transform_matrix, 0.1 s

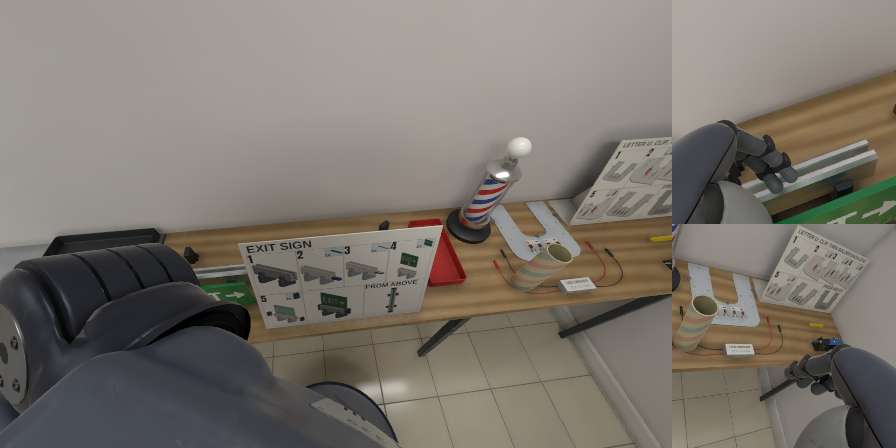R 459 -383 388, 0 0 -100, 100 0 0, 96, tips 15 -12 123, 21 106 124, 4 106 125, -13 107 122, -28 104 102. L 133 492 160, 28 -33 -90, -76 -65 0, 35, tips 15 -22 124, 24 -72 126, 6 -71 125, -10 -40 66, -21 -39 60. Base. Head 34 52. Camera 113 42 725, 51 34 -79, 56 -83 0
right matrix: 0.000 1.000 0.000 0.459 1.000 0.000 0.000 -0.383 0.000 0.000 -1.000 0.388; gripper: 0.096; thumb: 0.015 -0.012 0.123; index: 0.021 0.106 0.124; middle: 0.004 0.106 0.125; ring: -0.013 0.107 0.122; little: -0.028 0.104 0.102
left matrix: 0.587 -0.758 0.283 0.133 -0.682 -0.652 -0.332 0.492 0.437 0.002 -0.900 0.160; gripper: 0.035; thumb: 0.015 -0.022 0.124; index: 0.024 -0.072 0.126; middle: 0.006 -0.071 0.125; ring: -0.010 -0.040 0.066; little: -0.021 -0.039 0.060
base: 0.000 0.000 0.000
head: 0.592 0.907

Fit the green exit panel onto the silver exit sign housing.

left matrix: 0.587 -0.759 0.282 0.135 -0.683 -0.651 -0.332 0.489 0.436 0.002 -0.900 0.150; gripper: 0.029; thumb: 0.015 -0.025 0.124; index: 0.024 -0.068 0.126; middle: 0.006 -0.068 0.125
